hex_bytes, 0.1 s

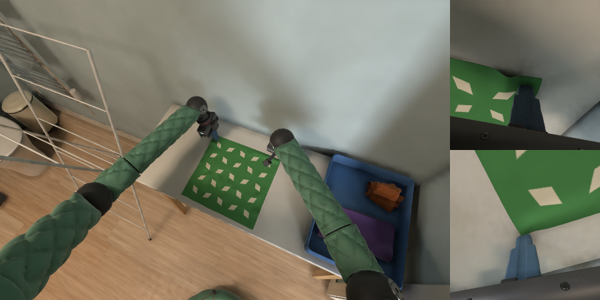R 172 938 476, 13 98 18, -83 1 56, 0. L -119 937 594, 27 96 -11, 37 0 93, 0. Base. Camera 953, -7 87 49, 100 8 0

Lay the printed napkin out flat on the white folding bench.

800800800800800800FFF800800800800800800FFF800800800
